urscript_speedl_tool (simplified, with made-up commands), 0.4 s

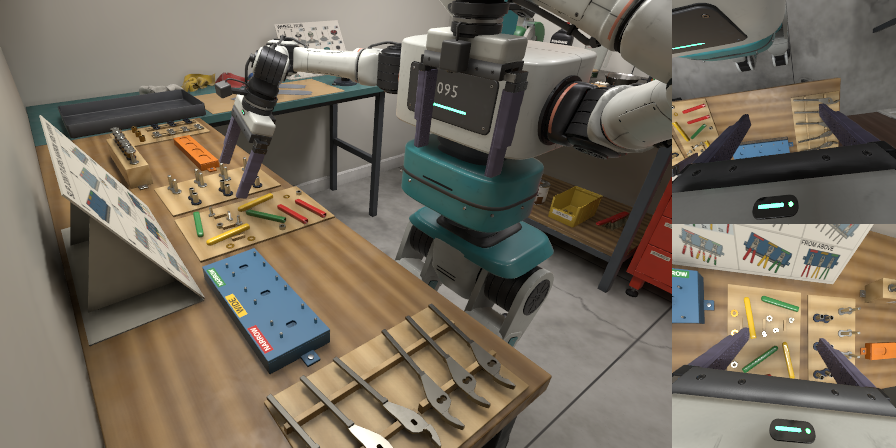R -230 399 855, -40 92 2, -44 -21 88, 128. L 182 235 588, 0 100 0, 58 0 -81, 128. Base. Camera 521, 0 53 85, 100 -1 0

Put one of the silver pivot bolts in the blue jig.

right: speedl(in_tool([-0.050, -0.006, -0.013, 0.24, -0.48, -0.16]), a=5)
right: rq_move(0)
left: speedl(in_tool([0.000, 0.000, 0.000, 0.00, 0.00, 0.00]), a=5)
left: rq_move(0)
set_base([0.000, 0.000, 0.000])
